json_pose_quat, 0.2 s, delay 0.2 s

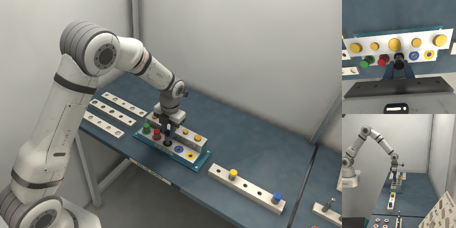R 559 -134 100, 0 0 -100, -16 -99 0, 25. Base. Camera -104 -415 850, 68 28 -67, 42 -90 5
{"arm": {"position": [0.559, -0.134, 0.100], "rotation": [0.001, 0.997, -0.078, 0.000], "gripper": 0.025}, "base": [0.000, 0.000, 0.000]}

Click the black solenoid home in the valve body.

{"arm": {"position": [0.559, -0.134, 0.098], "rotation": [0.000, 0.997, -0.078, 0.001], "gripper": 0.000}}
